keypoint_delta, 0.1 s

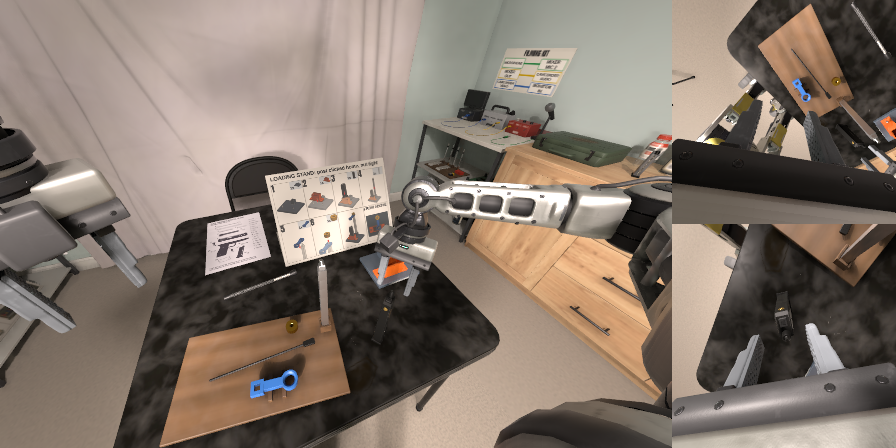R 130 411 313, -13 97 -23, -87 0 50, 50. L -239 195 135, 0 100 0, 56 0 83, 50. Base. Camera 1284, 0 61 79, 100 0 0

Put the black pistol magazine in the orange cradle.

R499513498500500501500500499 B500500500
